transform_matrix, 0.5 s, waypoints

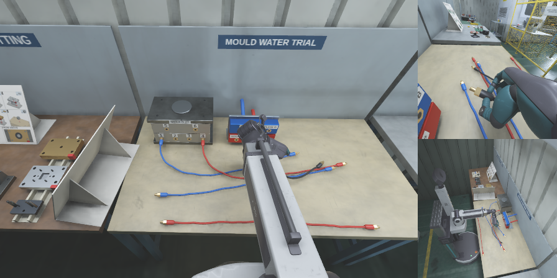R 599 -116 111, 44 -24 -86, -51 -86 -2, 0, tips 17 35 105, 19 59 102, 7 32 70, -8 28 63, -17 31 56. Base. Camera 32 173 823, 66 1 -75, 2 -100 0
matrix: 0.734 -0.514 0.445 0.599 -0.452 -0.858 -0.244 -0.116 0.507 -0.022 -0.862 0.111; gripper: 0.000; thumb: 0.017 0.035 0.105; index: 0.019 0.059 0.102; middle: 0.007 0.032 0.070; ring: -0.008 0.028 0.063; little: -0.017 0.031 0.056
base: 0.000 0.000 0.000

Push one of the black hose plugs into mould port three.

matrix: 0.661 -0.678 0.322 0.541 -0.609 -0.735 -0.297 0.044 0.438 0.000 -0.899 0.111; thumb: 0.022 0.061 0.086; index: 0.024 0.038 0.085; ring: -0.009 0.029 0.062
base: 0.000 0.000 -0.001
